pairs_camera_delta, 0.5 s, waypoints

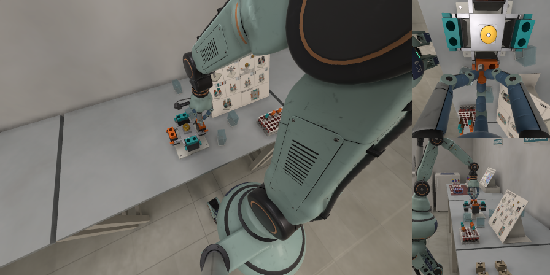R -21 -86 609, -1 48 88, 12 -87 48, 10, tips 0 -13 146, 13 7 146, -11 6 146. Base. Camera 665, 0 -50 -87

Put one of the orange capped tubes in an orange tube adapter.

position x=+0 y=+5 z=+9 grip=-10 thumb thumb_x=+0 thumb_y=+11 thumb_z=-5 index index_x=-15 index_y=-8 index_z=-9 middle middle_x=+14 middle_y=-9 middle_z=-8 | base forward=+0 left=+0 turn_left=+0.0
